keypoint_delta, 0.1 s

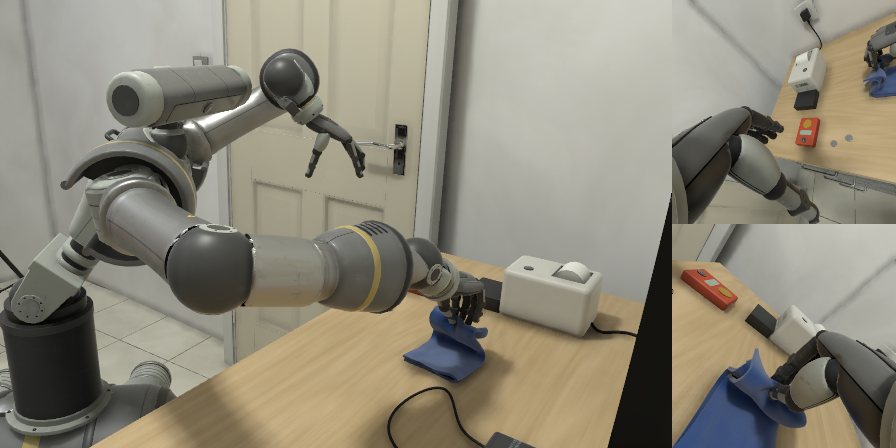R 212 428 854, 21 95 22, 66 -31 69, 1, tips 13 30 104, 18 43 106, 6 45 106, -11 39 102, -24 40 92. L 4 239 1079, 0 100 0, -99 0 -15, 81, tips 13 10 103, 18 -89 104, 3 -90 105, -11 -90 102, -24 -88 86. Camera 500, 1 30 95, 100 -3 0

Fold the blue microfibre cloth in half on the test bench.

R494509493503499505497501498t507543471i497474485m498487492r500500499l500500500 L500500500
